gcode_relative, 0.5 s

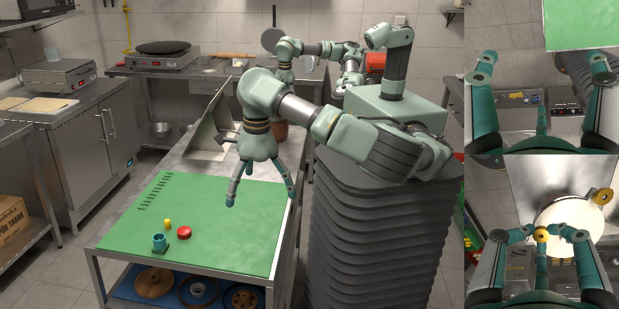R 157 -594 202, 0 0 -100, 50 -86 0, 23, tips 0 -20 146, 17 9 146, -17 9 147. L 488 233 304, 0 0 -100, 0 -100 0, 142, tips 0 82 147, 71 -41 147, -71 -41 147. Base. Camera 668 954 779, -15 -87 -46, -98 19 -3

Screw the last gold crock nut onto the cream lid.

T1 G91 G1 X1.4 Y2.1 Z0.9 A-0.1 B0.0 C0.0 S8.2
T2 G91 G1 X1.5 Y2.3 Z-1.2
M100 (base) -12.6 -19.3 -3.9
